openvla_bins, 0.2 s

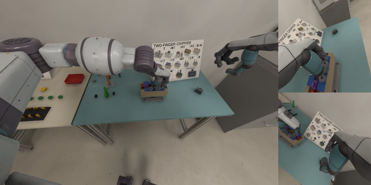R 382 -104 422, 0 63 78, -26 -75 61, 13, tips 24 34 133, 26 82 135, 9 54 93. L 125 -35 584, 0 62 79, -80 47 -37, 16, tips 23 -40 152, 34 -77 154, 9 -76 154. Base. Head 11 51. Camera 561, 0 -63 -77

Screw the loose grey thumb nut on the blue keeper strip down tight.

128 128 128 128 128 128 30 128 128 128 128 128 128 128 128 128 128 128 128 128 161 167 3 128 127 128 127 130 127 128 129 127 128 128 128 128 128
